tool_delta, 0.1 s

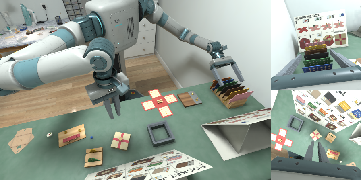R -101 447 307, -1 100 -2, -85 -2 -53, 18. L 558 589 613, 23 41 -88, -97 0 -25, 128. Base. Camera 707, -3 72 70, 100 4 0

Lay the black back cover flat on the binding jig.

R500500500 L498499512500500500500 B500500500
